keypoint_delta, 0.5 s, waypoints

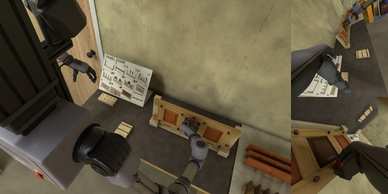R 301 909 627, 45 2 89, -77 51 38, 21, tips 15 29 124, 22 64 125, 5 65 125, -12 41 57, -27 38 53. L -344 767 813, -1 100 0, -100 -1 -6, 96, tips 15 12 123, 26 -105 124, 5 -106 125, -16 -106 122, -40 -102 103. Base. Camera 1141, 2 74 67, 100 -2 0

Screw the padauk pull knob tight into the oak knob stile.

R498501502489531504512465494t504534485i499483494m500482492r500503498l500501498 B500500500
